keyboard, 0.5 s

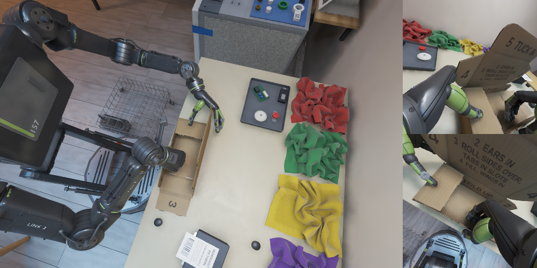R -127 769 224, -34 89 31, 89 40 -19, 24, tips 15 27 124, 21 66 125, 4 66 125, -13 66 122, -27 69 109. L 1 737 325, -22 51 -83, -97 -1 25, 94, tips 15 7 123, 21 -100 126, 4 -103 125, -13 -103 122, -28 -102 104. Base. Camera 1615, -1 93 37, 100 1 0

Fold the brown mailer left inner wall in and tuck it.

R> d7 r39 w51 k1 e3 l17 x1 L> x15 thumb 0 1 0
